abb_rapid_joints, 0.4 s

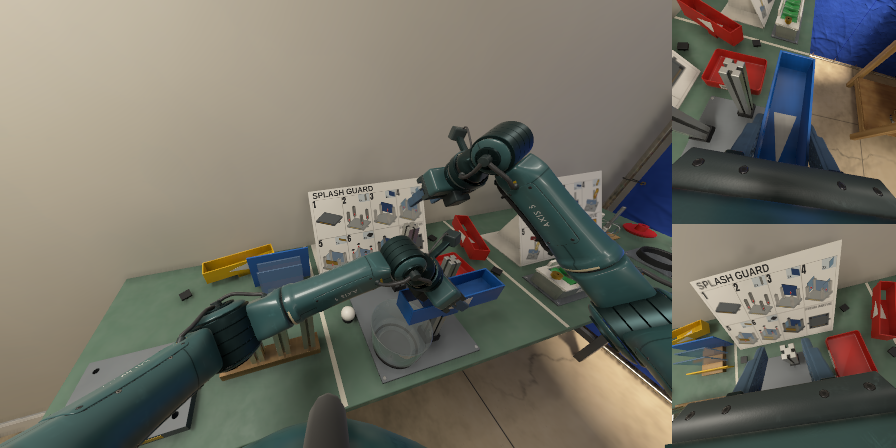R joints 58 40 -33 105 -129 93 25, 575 -224 342, 62 16 -77, 24 -97 0, 48. L joints 55 -10 -69 80 -131 61 1, 420 -266 194, 17 -69 -70, -97 -25 1, 54. Torso joints 481. Base. Camera 117 -3 605, 81 -2 -58, -3 -100 0
T_ROB_R: MoveAbsJ [58.4,39.8,-33.3,105.4,-128.8,92.7,25.3], vmax, fine, tool0;
T_ROB_R: g_MoveTo 47.9;
T_ROB_L: MoveAbsJ [55.0,-9.7,-68.9,79.6,-131.0,60.6,1.3], vmax, fine, tool0;
T_ROB_L: g_MoveTo 53.8;
Set_torso [481.3];
Set_base [0.0,0.0,0.0];

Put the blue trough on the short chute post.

T_ROB_L: MoveAbsJ [53.1,-9.2,-70.0,76.5,-131.0,56.9,-1.5], vmax, fine, tool0;
T_ROB_L: g_MoveTo 43.8;
Set_base [0.0,-0.1,0.0];
